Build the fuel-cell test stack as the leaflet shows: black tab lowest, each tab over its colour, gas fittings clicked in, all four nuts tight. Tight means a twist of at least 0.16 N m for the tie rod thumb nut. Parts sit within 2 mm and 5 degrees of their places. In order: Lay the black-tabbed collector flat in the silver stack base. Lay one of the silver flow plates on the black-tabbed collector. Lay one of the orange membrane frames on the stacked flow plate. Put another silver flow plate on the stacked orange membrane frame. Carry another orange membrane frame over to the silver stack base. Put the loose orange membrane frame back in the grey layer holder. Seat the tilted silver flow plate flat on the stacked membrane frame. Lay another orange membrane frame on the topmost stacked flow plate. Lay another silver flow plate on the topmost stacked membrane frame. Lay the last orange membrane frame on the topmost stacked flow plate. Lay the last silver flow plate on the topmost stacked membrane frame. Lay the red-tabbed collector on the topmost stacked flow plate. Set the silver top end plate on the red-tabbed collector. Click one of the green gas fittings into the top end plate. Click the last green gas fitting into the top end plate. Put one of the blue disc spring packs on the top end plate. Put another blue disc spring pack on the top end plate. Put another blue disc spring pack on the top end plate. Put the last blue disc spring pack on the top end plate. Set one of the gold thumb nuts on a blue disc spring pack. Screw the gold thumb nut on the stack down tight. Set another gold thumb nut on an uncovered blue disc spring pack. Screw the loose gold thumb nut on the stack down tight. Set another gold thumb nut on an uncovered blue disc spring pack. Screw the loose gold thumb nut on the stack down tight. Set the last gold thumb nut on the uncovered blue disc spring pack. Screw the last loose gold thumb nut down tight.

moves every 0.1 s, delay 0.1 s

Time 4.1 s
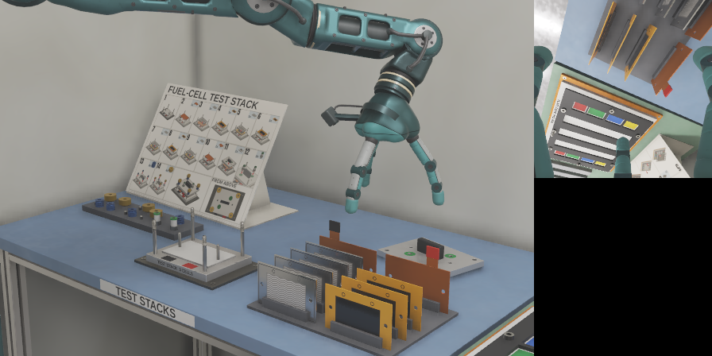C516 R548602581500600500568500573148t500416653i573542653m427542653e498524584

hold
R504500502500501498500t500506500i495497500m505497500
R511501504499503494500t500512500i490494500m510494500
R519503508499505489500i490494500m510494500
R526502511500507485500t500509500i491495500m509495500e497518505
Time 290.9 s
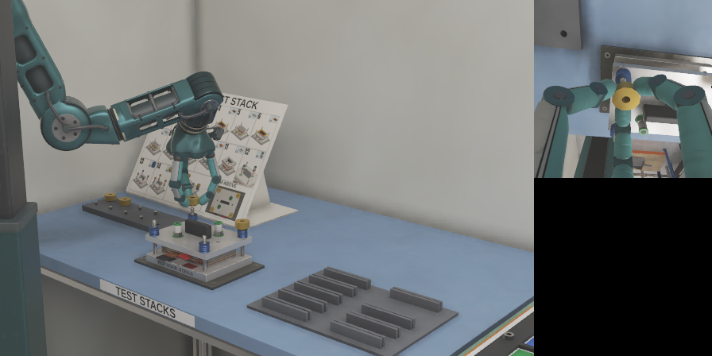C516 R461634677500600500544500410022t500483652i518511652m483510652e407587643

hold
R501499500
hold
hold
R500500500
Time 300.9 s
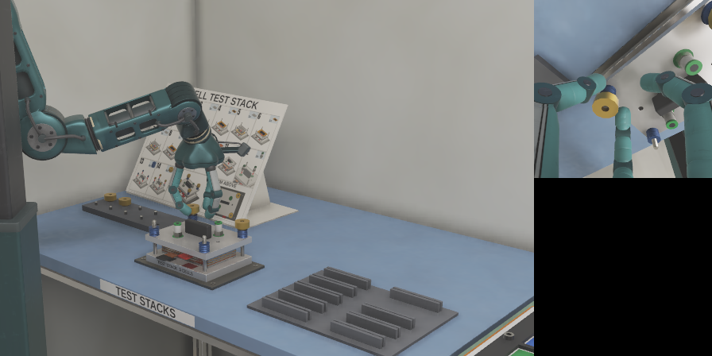C516 R465638674500600500465500406041t500471653i526515653m476514652e396591640

R511500524
R519500520
R522500508m507496498
R520500494m508495497
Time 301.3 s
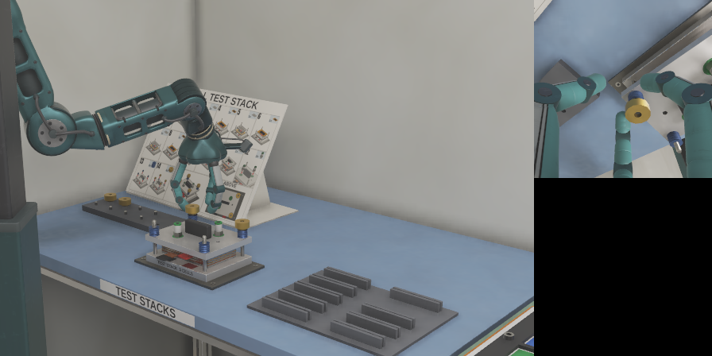C516 R468638683500600500465500406046t500471653i526515653m469518654e401589644

R512500481m505497498
R501500472
R488501471
R478501479m495503502
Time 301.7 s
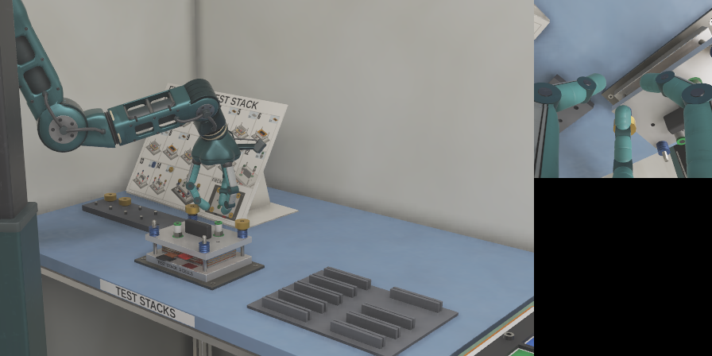C516 R474638678500600500464500407037t500471653i526515653m482511650e404588643

R473502495t500502499i497498499m497502502
R474501513t500506498i492496497m504497499
R482501518499490500500t500511497i487492495m512493496
R493500510500473500500t500512495i485491493m516491493
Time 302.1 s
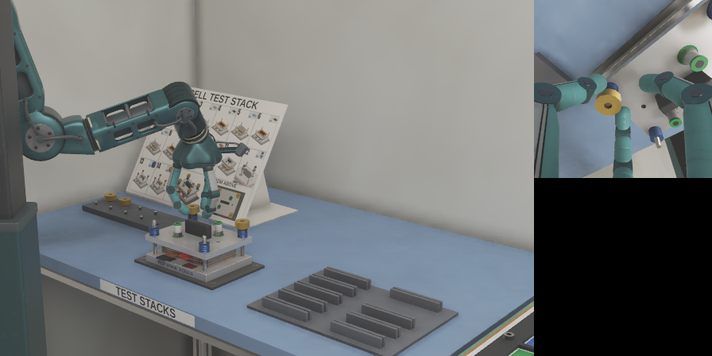C516 R463638674500600500465500406036t500473652i523513652m478513652e395592640

R500500502500461500500t500497501i504502502m495503502
R502500501501457501500t500494503i506503503m492505503
R501499501500456501500t500502500i496498499m504497499
R500499501500456500500t500514495i483490492m518490491
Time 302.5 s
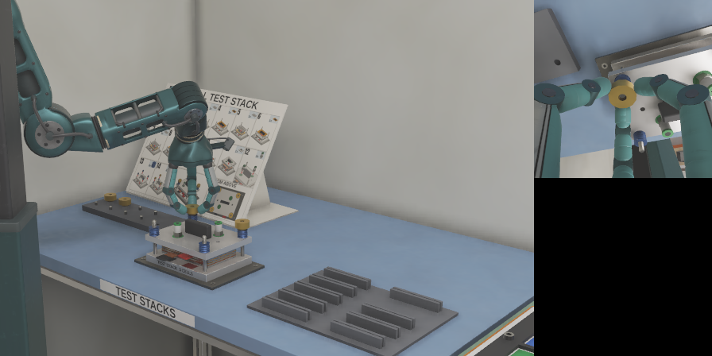C516 R462638677500600500524500403034t500474652i522513652m478512652e404589643

R500500501500467500500t500522490i474485485m528484484
Rt500498501i501501501m501500500
R501500500500510501500t500505498i491495496m510494495
R501500500500534501500t500513494i482490490m519489489
